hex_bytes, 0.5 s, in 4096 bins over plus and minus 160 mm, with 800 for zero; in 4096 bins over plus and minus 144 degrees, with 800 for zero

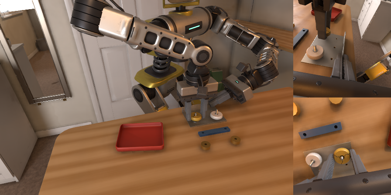R 126 381 510, 0 100 0, -99 0 -15, 38. L 202 387 586, -88 45 -14, -15 0 99, 3. Base. Camera 1189, -5 51 86, 100 9 0

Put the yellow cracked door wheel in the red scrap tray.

80881A69F800800800BED800800800800800800FED800800800
